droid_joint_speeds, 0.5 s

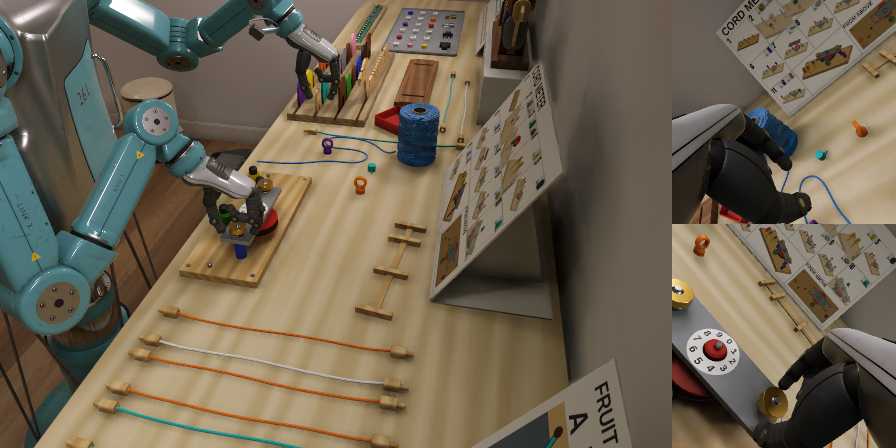R joints 6 14 -41 138 -22 -107 48, 343 -129 81, 0 0 -100, 96 -26 0, 26, tips 16 19 124, 15 75 125, 6 44 74. L joints 46 30 -30 109 36 -89 22, 536 180 175, 0 0 -100, -95 30 0, 17, tips 15 -25 124, 15 -69 126, 7 -44 74. Torso joints 325. Base. Camera 376 -909 643, 14 79 -59, 98 -18 -1

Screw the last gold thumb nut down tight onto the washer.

[0.02, 0.22, 0.09, 0.07, 0.49, 0.29, -0.32, 0.66, 0.000, -0.008, 0.000, 0.000, 0.008, 0.000, 0.000, 0.000, 0.000, 0.00, 0.00, 0.00, 0.00, 0.00, 0.00, 0.00, 0.83, 0.000, 0.000, 0.000, 0.000, 0.000, 0.000, 0.000, 0.000, 0.000, 0.000, 0.000, 0.000, 0.000]
